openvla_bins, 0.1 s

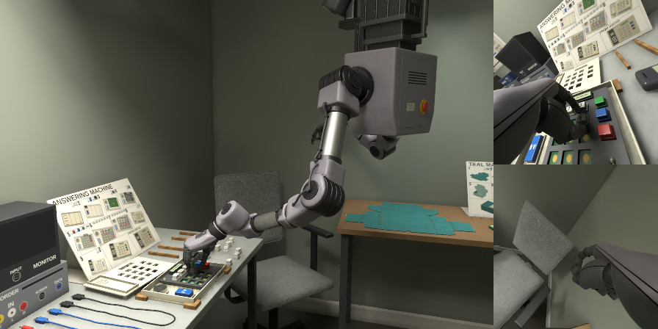R 404 -112 1980, 1 99 14, -66 -10 75, 0, tips 33 78 94, 26 110 121, 5 40 64, -11 37 59, -27 36 54. L -172 332 1225, -14 97 19, 99 13 5, 11, tips 15 -28 125, 22 -65 126, 5 -43 74, -11 -40 65, -27 -38 59. Base. Camera 543, -1 -99 -14

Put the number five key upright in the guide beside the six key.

128 128 128 128 128 128 0 128 128 128 128 128 128 128 128 128 128 128 128 128 128 128 129 125 127 128 128 128 29 128 128 128 128 128 128 128 128 128 128 128 128 128 128 128 128 128 128
